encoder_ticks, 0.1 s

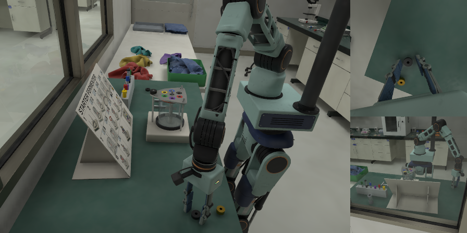R joints -44 52 14 98 -21 33 26, 324 419 24, 0 0 -100, 71 -71 0, 46. Torso joints 458. Base. Camera 451 933 642, -7 -86 -50, -100 4 8
1545,2637,2211,3161,1811,2425,2344,46,458,0,0,2048

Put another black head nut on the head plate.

1545,2637,2211,3161,1811,2425,2344,6,458,0,0,2048
